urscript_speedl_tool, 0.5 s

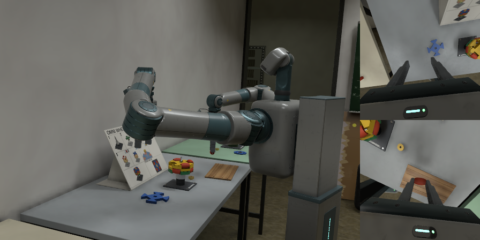R 192 399 1883, 0 100 0, 2 0 100, 39. L -132 277 1371, 0 100 0, 38 0 92, 75. Base. Camera 540, 1 13 99, 100 -4 0

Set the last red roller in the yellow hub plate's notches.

speedl(in_tool([0.151, -0.161, -0.066, 0.01, 0.01, -0.29]), a=5) # right
rq_move(197) # right
speedl(in_tool([0.000, -0.001, 0.000, 0.00, 0.00, 0.00]), a=5) # left
rq_move(106) # left
set_base([0.000, 0.000, 0.000])
